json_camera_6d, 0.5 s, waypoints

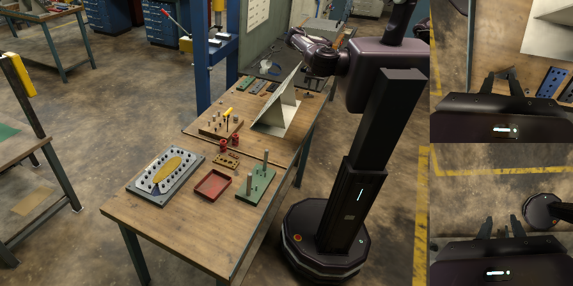R 1105 -357 1595, 19 81 55, -44 57 -69, 40. L 612 -342 1807, 2 78 63, -93 -22 30, 32. Base. Camera 1826, -2 -77 -63
{"right": {"position": [1.105, -0.357, 1.595], "rotation": [0.875, 0.116, -0.469, -0.445, 0.574, -0.688], "gripper": 0.040}, "left": {"position": [0.612, -0.342, 1.807], "rotation": [-0.377, 0.584, -0.719, -0.926, -0.224, 0.304], "gripper": 0.032}, "base": [0.000, 0.000, 0.000]}

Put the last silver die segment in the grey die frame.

{"right": {"position": [1.105, -0.357, 1.595], "rotation": [0.875, 0.116, -0.469, -0.445, 0.573, -0.688], "gripper": 0.040}, "left": {"position": [0.602, -0.324, 1.854], "rotation": [-0.344, 0.598, -0.724, -0.939, -0.206, 0.276], "gripper": 0.032}, "base": [0.000, 0.000, 0.000]}
